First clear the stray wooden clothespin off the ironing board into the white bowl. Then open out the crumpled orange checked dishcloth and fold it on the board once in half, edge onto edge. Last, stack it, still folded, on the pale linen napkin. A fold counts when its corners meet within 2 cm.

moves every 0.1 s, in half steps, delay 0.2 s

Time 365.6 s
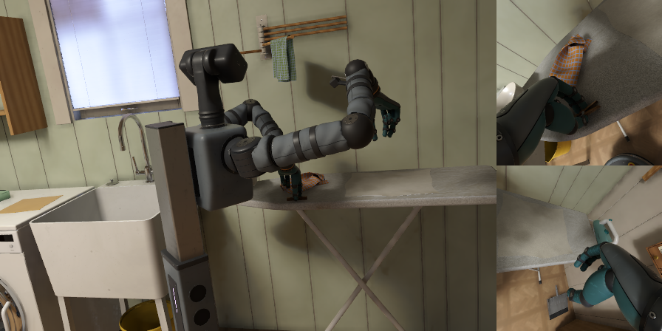C513 R594558561500600500582500557041t515519625i523575625m506575625r490540566l479539560e557540490 L531613611499600500476500403008t515466625i524443625m506443625r490460565l479461559e499536639

L496488500m500509496r500500497l501500498
L496474502r500500497l500500498e490480502
L496464504t501483494r500500497l500500498e486472503
L494452506
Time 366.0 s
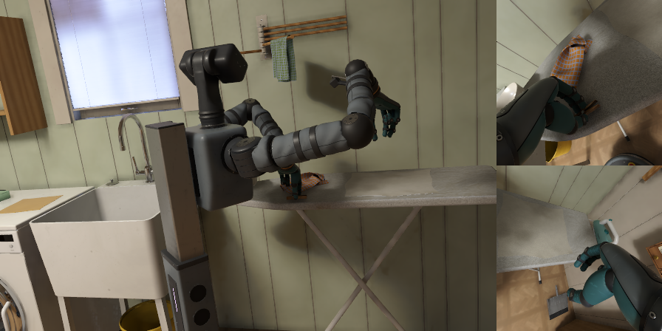C513 R594558561500600500582500557041t515519625i523575625m506575625r490540566l479539560e557540490 L531612611499600500476500403007t515465624i523442625m506443625r490460561l479460556e499535639

L492444510r500499497l500499498
L492452510
L494466506
L496484504r500499499l500499498
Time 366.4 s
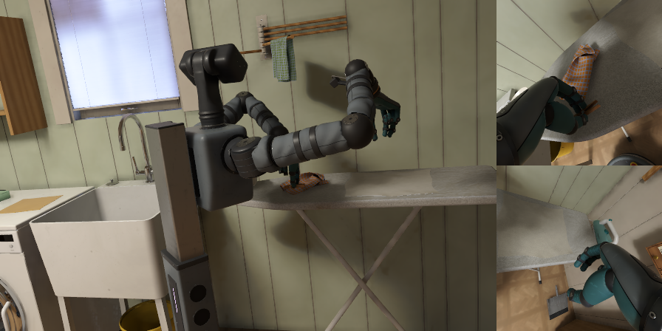C513 R594558561500600500582500557041t515519625i523575625m506575625r490540566l479539560e557540490 L530601613500600500476500403007t515465624i523442625m507443625r490460558l479460553e494528641

L496496502
hold
Lr499499499
L496498502
L494494512496500500500
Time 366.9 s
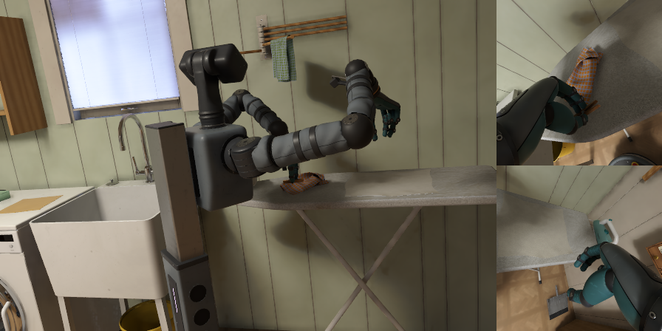C513 R594558561500600500582500557041t515519625i523575625m506575625r490540566l479539560e557540490 L529598613499600500476500403007t515465624i523442625m507443625r490459557l478459551e492526642

L489490528492500500500
L480482553486502503500
L471476573480502505500
L463474583478502505500
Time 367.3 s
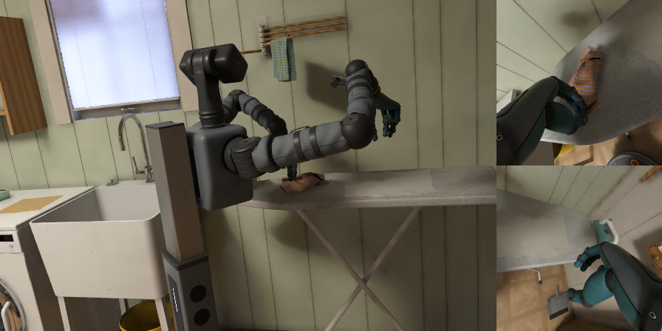C513 R594558561500600500582500557041t515519625i523575625m506575625r490540566l479539560e557540490 L528596617499600496475496403007t515465624i523442625m507443625r490458556l478459551e488526645

L457476586482502505500e390520546
L451482582488500504500e397522532
L443488578494500502500e399532524
L437494574e403538516
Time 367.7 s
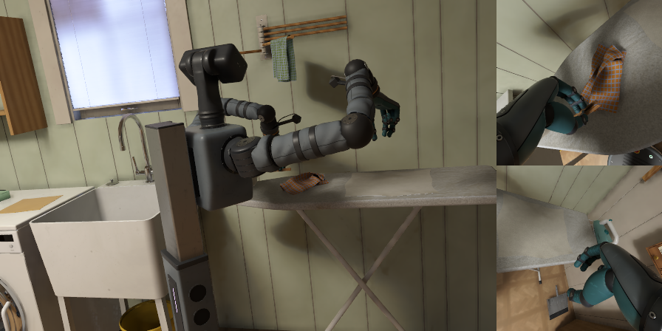C513 R593558562500600500582500557041t515519625i523575625m506575625r490540566l479539560e557540490 L520591635495598481474481405007t515465624i523442625m507443625r490458556l478459551e464529658

L433496573
L428500565
L422504555
L416506545
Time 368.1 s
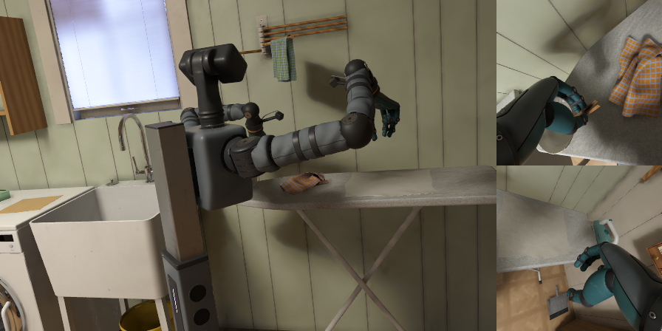C513 R593558562500600500582500557041t515519625i523575625m506575625r490540566l479539560e557540490 L506589652495598479474479406007t515465624i523442625m507443625r490458556l478459551e441538662

L415512537
L427524529
L445536520
L466552511
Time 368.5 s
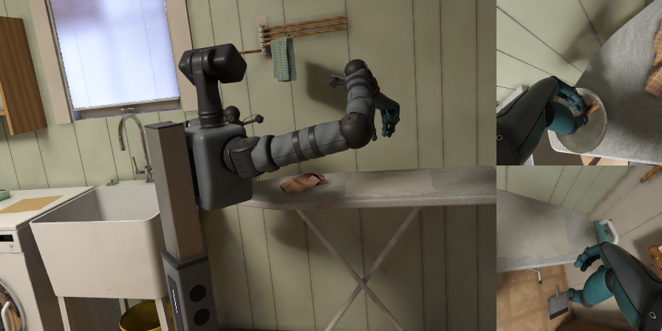C513 R593558562500600500582500557041t515519625i523575625m506575625r490540566l479539560e557540490 L488592662495598480474479406007t515465624i523442625m507443625r490458556l478459551e420553657

L486560503e479526485
L496554498t500483494i499508497r500499499e490516492
L498542498
L498528498
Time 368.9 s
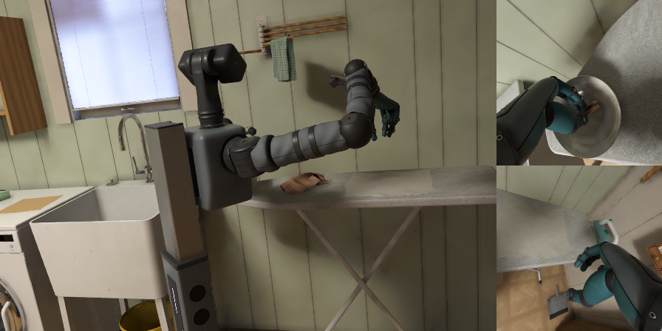C513 R593558562500600500582500557041t515519625i523575625m506575625r490540566l479539560e557540490 L482603664495598480474479406007t515465624i523442625m507443625r490458556l478459551e411562651

L498514498t500487496i499506498m499507497
L498506498t500496499i500502499m500502499
Lt500501500i500499500m500499500
Lt500501500i500498500m500499500
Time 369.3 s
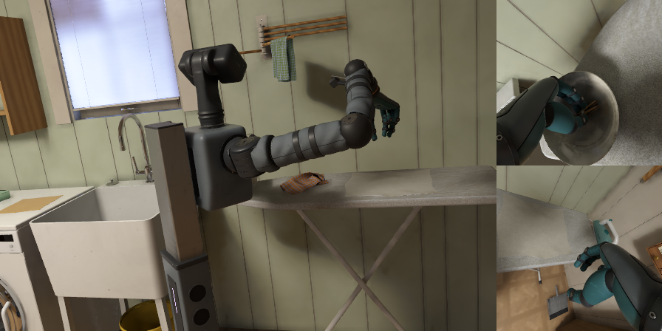C513 R593558562500600500582500557041t515519625i523575625m506575625r490540566l479539560e557540490 L481609664495598480474479406007t514465624i523443625m507443625r490457556l478459551e410562650

Lt500501500i500498500m500498500
Lt500502500i500497500m500498500
Lt500505499i500494500m500493499r500501502l500501501
Lt501510500i500489501m500489500
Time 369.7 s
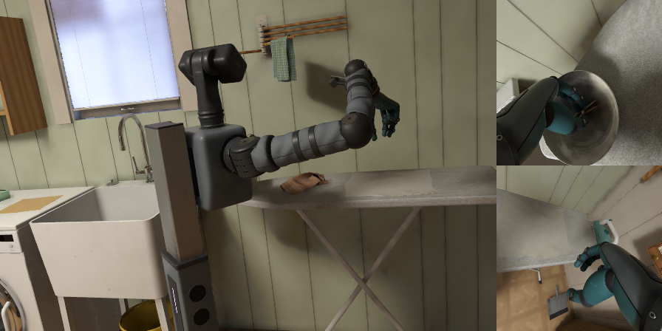C513 R593558562500600500582500557041t515519625i523575625m506575625r490540566l479539560e557540490 L481609664495598480475479406012t514467625i524440625m507441626r490457556l478459551e410562650

Li500491500m499490500r500500505l501502505
Lr500501504l501501504
Li500498500r500503504
Lr500501505l500499503
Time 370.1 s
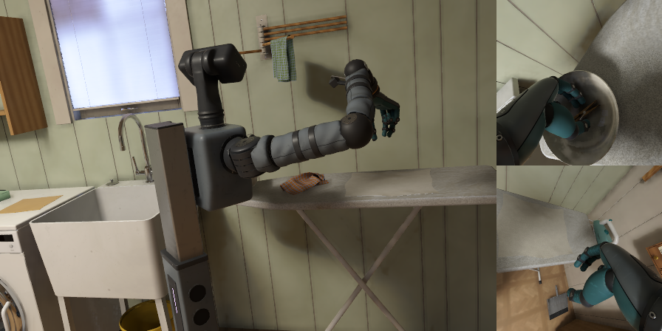C513 R593558562500600500582500557041t515519625i523575625m506575625r490540566l479539560e557540490 L481609664495598480475479406031t515476625i524430625m507430625r490458559l478460554e410562650

Ll500500503
Lr500499503l500500502
Ll500500501
Ll500500501
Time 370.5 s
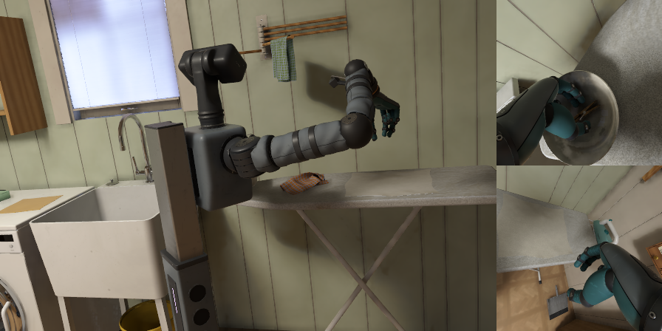C513 R593558562500600500582500557041t515519625i523575625m506575625r490540566l479539560e557540490 L481609664495598480475479406034t515478625i524429625m506429625r490460565l478460558e410562650

hold
hold
Ll501501501
L500498496
L502498496
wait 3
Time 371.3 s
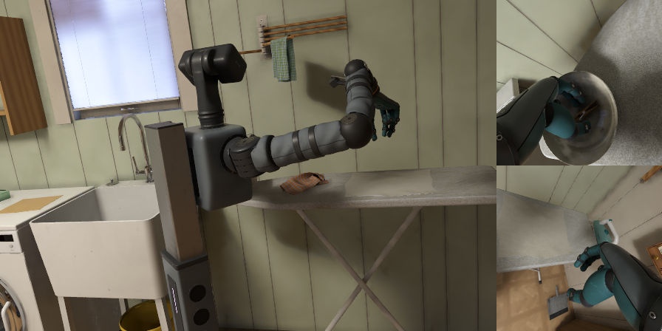C513 R593558562500600500582500557041t515519625i523575625m506575625r490540566l479539560e557540490 L482609664495598480474479406034t515478625i524429625m506429625r490459566l479461560e410562651

R494504510500496500500t501503500m500499500 L498490498
R489510526500494500500t501509499i500497500m500496499r500500499l500500499 L498478498
R480518549500488500500t500502500i500498500m500498500r499500500l501500500 L498462498
R475526569500482500500t500505499i500497500m500497500r499500500 L500446498
R471532581500480500500t500497500i500499500m500500501r500500501 L500436498
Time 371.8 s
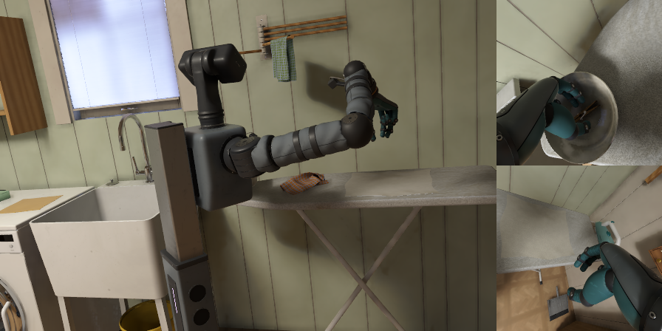C513 R592559565500600500581500559037t515522625i524574625m506574625r490540566l479539560e557541492 L482607664495598480475479406034t515478625i524429625m506429625r490459566l479461560e410562651

R469532585500480500500 L504438498
R465532585502480500500m500501500 L518446491498500496500
R467534585502480500500 L531458483498498492500
R469534585502482498500 L547470472498498488500
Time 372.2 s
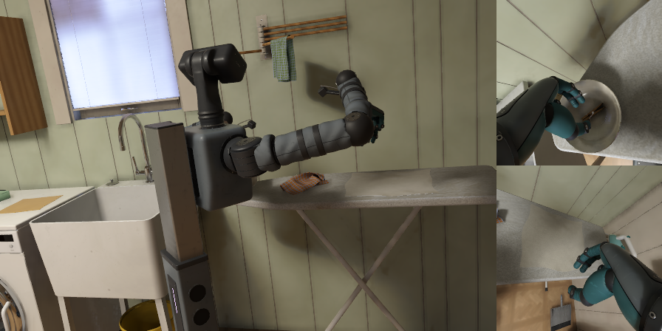C513 R586566582500600499571501570035t515523624i523572625m506572626r490540566l479539560e561542503 L482594664495598480474479406034t515478625i524429625m506429625r490459566l479461560e413559653

R467532585502482498500 L561482468495498486500
R467532585502482500500 L565488466495496484500
R467532585502484500500 L565492464497496482500
R467534583504486498500 L561498464503496482500
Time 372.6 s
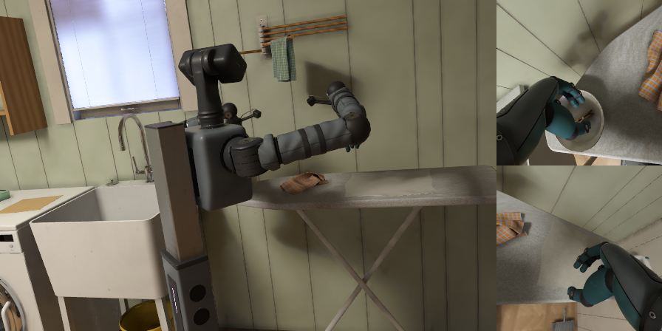C513 R579573602501600500560500580036t515521624i523572625m506573625r490540566l479539560e563544518 L493587659503597478474479406034t515478625i524429625m506429625r490459566l479461560e420552657

R465534583506488496500 L557504464507498482500
R465532583506488496500 L553508464509498480500e540472509
R467532581508488496500 L549512464511498482500e544470508
R469532577508490496500 L547510466513498481500e556474506
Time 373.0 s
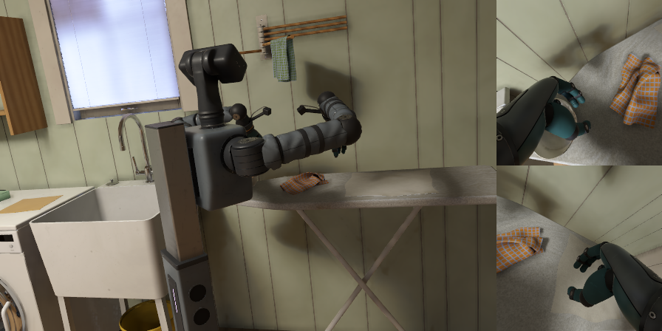C513 R572581622502600502550498586036t515521624i523572625m506573625r490540566l479539560e561547534 L508587652516597480474484405034t515478625i524429625m506429625r490459566l479461560e430545661

R471530569508490498500 L545510468511500484500e554480506
R478520551506492498500 L531508477508500488500e542486502
R487512530504496498500 L519506483506500492500
R492504512
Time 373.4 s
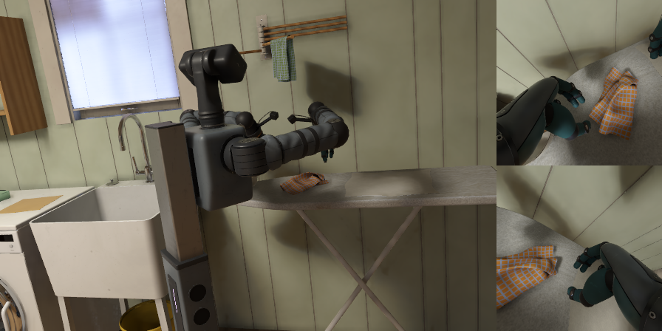C513 R565588641503600506542493590036t515521624i523572625m506573625r490540566l479539560e555551548 L519589645529595489474496404034t515478625i524429625m506429625r490459566l479461560e441539662

L502500496500500498500
hold
L498498498
hold
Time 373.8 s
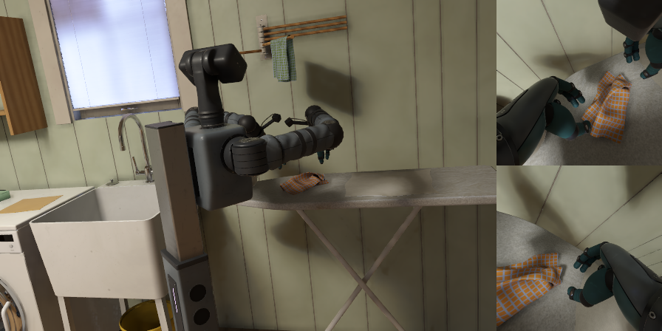C513 R563590645504600508541491591036t515521624i523572625m506573625r490540566l479539560e553552552 L522590644533594491474500404034t515478625i524429625m506429625r490459566l479461560e445538662

hold
hold
R500498496
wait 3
R492510506500498500500t500494500i500506500m500505500 L506510490500498500500t500501500i500499500m500499500
R485522519498494500500t500493500i500507500m500507500 L513524483500496500500
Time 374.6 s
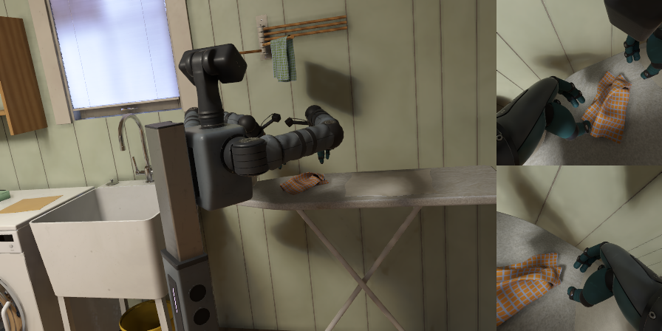C513 R563590645504600508541491591036t515521624i523572625m506573625r490540566l479539560e553552552 L522590644533594490474499404034t515478625i524429625m506429625r490459566l479461560e444538662

R479534529496492502500i500506500e475506535 L519538479502494500500
R477542531496490502500e471504539 L519548477502492500500
R485542521 L513546481
R492536506500498500500 L506538490500498500500
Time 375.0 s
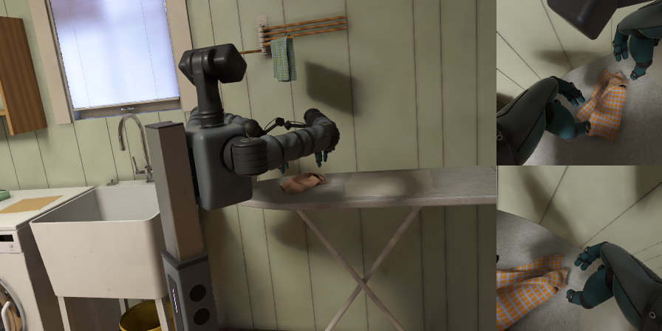C513 R560595649503600506537493592048t515515624i524578625m506579625r490540566l479539560e550553556 L524595641533594492477500403035t515478625i524428625m506428625r490459566l479461560e452538662

R496534498 L500532494
R498532496 L498532496
R498526496 L498526498
R498518496 L498516498
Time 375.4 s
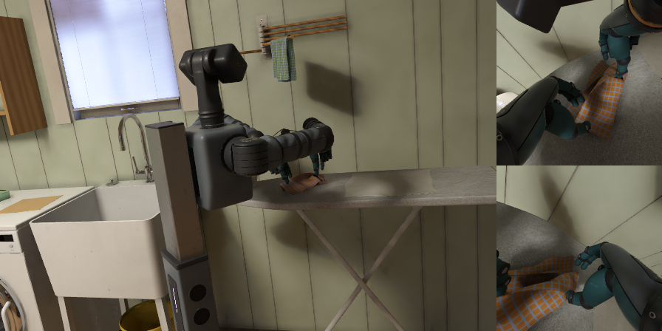C513 R558603653502600505535494594050t515515624i524579625m506580625r490540566l479539560e548556560 L526605639533594493479500402036t515478625i524428625m506428625r490459566l479461560e460541662

R498510496 L498508496
hold
hold
Rt500504500i500497500m500497500 Lt500496500i500503500m500503500
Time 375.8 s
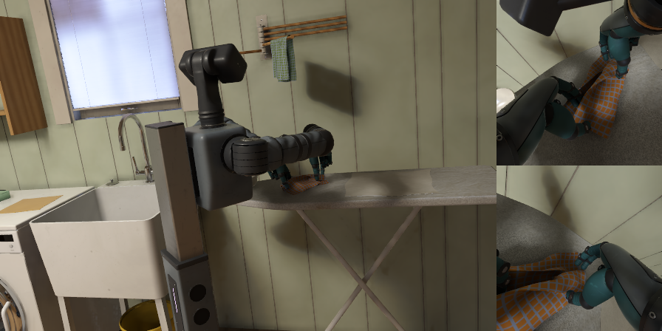C513 R558608653502600505535494594050t515515624i524579625m506580625r490540566l479539560e547558560 L526609639533594493479500402036t515478625i524428625m506428625r490459566l479461560e461543662

Rt500506500i500495500m500495500 L500498498t500494500i500505500m500505500
Rm500495500 Li500505500m500505500
Rt500504500i500495500m500495500 Lt500495500i500505500m500505500
Rt500504500i500495500m500495500 Lt500495500i500505500m500505500
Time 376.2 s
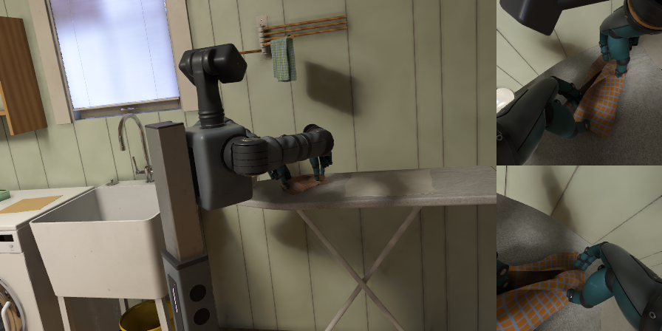C513 R558608653502600505535494594042t515518624i524575625m506576625r490540566l479539560e547558560 L526609639533594493479500402028t515474625i524431626m506431625r490459566l479461560e461543662

Rm500495500 Lt500495500i500505500m500505500
Rt500504500i500495500m500495500 Lt500495500i500506500m500505500
Rt500504500i500495500m500495500 Lt500495500i500506500m500505500
Rt500504500i500495500m500495500 Lt500495500i500506500m500505500
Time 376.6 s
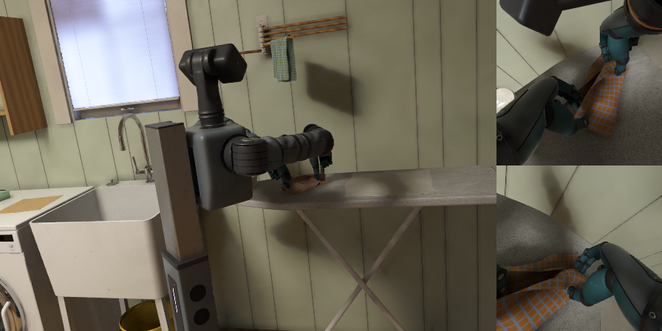C513 R558608653502600505535494594033t515522624i523570625m506570625r490540566l479539560e547558560 L526609639533594493479500402016t515468625i524437626m506438625r490459566l479461560e461543662

Rt500504500i500495500m500495500 Lt500495500i500506500m500505500
Rt500504500i500495500m500495500 Lt500495500i500506500m500505500
Rt500504500i500495500m500495500 Lt500495500i500506500m500505500
Rt500505500i500495500m500495500 Lt500494500i500507499m500505500
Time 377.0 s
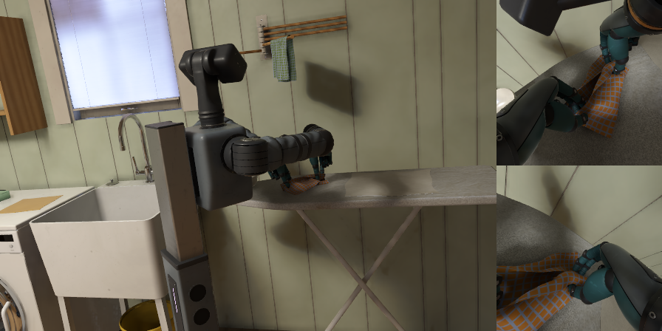C513 R558608653502600505535494594022t515527624i524564625m506564626r490540566l479539560e547558560 L526609639534594493479500402003t515463625i524444626m506444626r490459566l479461560e461543662

Rt499505500i500495500m500495500 Lt500493499i499507498m500506499
Rt499505500i500495500m500494500 Lm500507499
Rt500506500i500495500m500494500 Lt500492497m500504498
Rt500506500i500494500m500494500 Lt500487495i497508497m499506496r500500498l500499498
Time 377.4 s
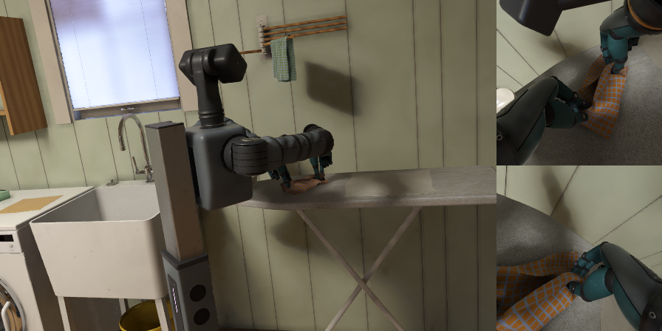C513 R558608653502600505535494594012t515531625i524558626m506558626r490540566l479539560e547558560 L526609639534594493479500402000t515462626i525448626m507447627r490459566l479461560e461543662

R500498496t500507499i500494499m500494499 Lt501482493i497510496m499508495r500500497l501500497
Rt500508499i500493499m500493499 Lt501481494i497511496l501500497
Rt500505499i499497499m500498499 Lr500500497l501500497
Rt501511497i498495498m500495497r500500499l500500499 Lr500500497
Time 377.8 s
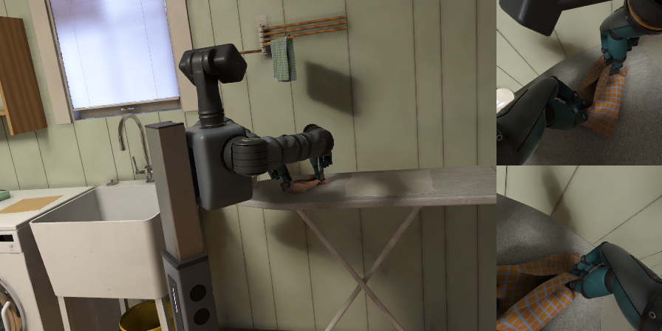C513 R558608653502600505535494594003t515534625i524553626m506552626r490540566l479539560e547558560 L526609639534594493479500402000t516462625i525448626m507448626r490459564l479461558e461543662

Rt501517495i497492497m499492496r500500497l500500497 Ll500500498
R498496496t502520493i498493497m499491495 L498496496r500500497l500500498
R500486494t502520494m499491496r500500497l501500497 L498486498l500500498
R500474490r500500497l501500497 L498472498r500499497l500499498
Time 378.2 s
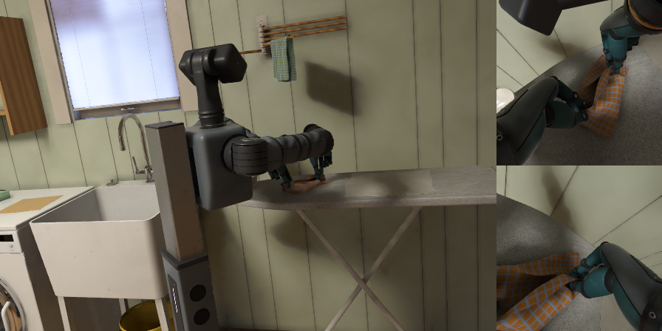C513 R558608653502600505535494594001t514534626i523549625m506551626r490540564l479539558e547558560 L526609639533594493479500402000t516461626i527448626m507448626r490460561l479461555e461543662

R499458486r500500497 L494454498l500499498
R499446484r500500497l500500498 L494444500
R499452484r500500497l500500498 L494452500r500499499l500499499
R498468488l500500498 L496466498
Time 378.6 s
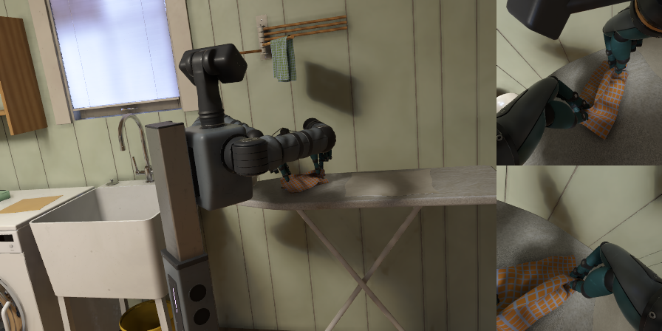C513 R559601651502600505535494594001t514534626i523549625m506551627r490540561l479539555e549555558 L526601640534594493479500402000t516461626i527448626m507448626r490459557l479460552e458541662

R500484494r500501498l500501498 L498482498r499499499l500499499
R500494496 Lr499499499
Rr500501499 L500498498
Rr499501499l500501499 Lr500499499
